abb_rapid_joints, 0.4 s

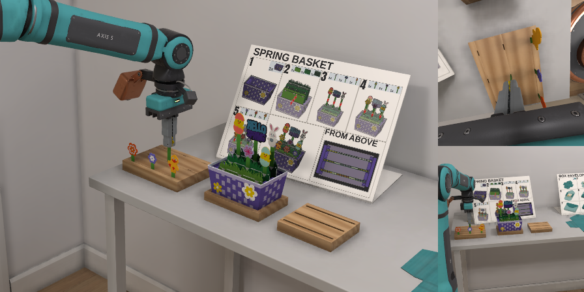R joints 34 -2 110 0 72 -101, 528 -316 81, 0 0 -100, -92 39 0, 1. Camera -977 -875 735, 89 26 -38, 29 -96 3
MoveAbsJ [34.1,-1.8,110.1,0.0,71.6,-101.0], vmax, fine, tool0;
g_MoveTo 1.2;

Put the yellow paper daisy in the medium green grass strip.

MoveAbsJ [34.0,-2.0,109.3,0.0,72.6,-101.0], vmax, fine, tool0;
g_MoveTo 0.0;
